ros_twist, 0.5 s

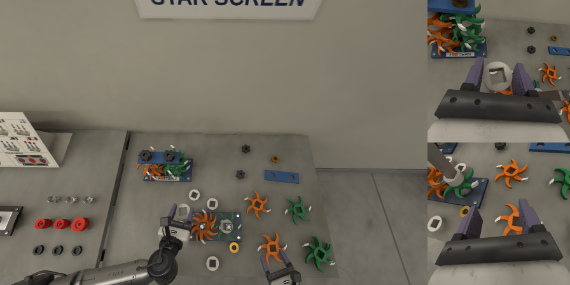R 105 -222 113, 85 27 -45, 30 -95 0, 67. L 260 109 228, 87 -18 -45, -21 -98 0, 51. Base. Head 0 66. Camera 219 0 918, 41 0 -91, 0 -100 0

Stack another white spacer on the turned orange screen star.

right_twist: {linear: {x: -0.012, y: -0.237, z: -0.014}, angular: {x: 0.00, y: 0.00, z: 0.31}}
right_gripper: {position: 0.067}
left_twist: {linear: {x: -0.084, y: -0.110, z: 0.046}, angular: {x: 0.00, y: 0.01, z: -0.15}}
left_gripper: {position: 0.043}
cmd_vel: {linear: {x: 0.000, y: 0.000}, angular: {z: 0.000}}
head: {pan: 0.00, tilt: 0.00}
